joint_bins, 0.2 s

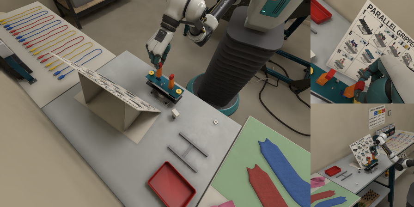R joints 61 17 86 8 -103 9, 631 -371 193, 0 0 -100, 97 -26 0, 4, tips 15 33 124, 16 61 125, 6 44 67, -10 40 59, -21 39 54. Torso joints 249. Base. Camera 1039 -203 630, -45 -20 -87, -44 90 2

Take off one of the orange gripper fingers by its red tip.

134 135 120 134 130 125 0 128 128 128 128 128 128 128 128 127 129 129 127 128 128 128 128 128 128 128
